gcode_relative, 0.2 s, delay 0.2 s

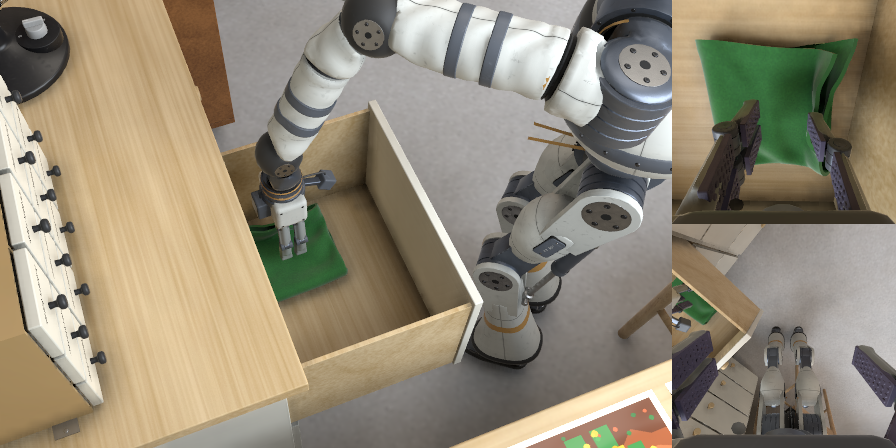R 405 29 962, 0 0 -100, 0 -100 0, 120. L 405 311 623, 0 0 -100, 73 -69 0, 46. Camera 65 875 1739, 21 -47 -86, -91 -41 0

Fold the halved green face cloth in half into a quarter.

T1 G91 G1 X0.0 Y0.0 Z0.0 A0.0 B0.0 C0.0 S120.0
T2 G91 G1 X-8.1 Y-23.6 Z-7.9
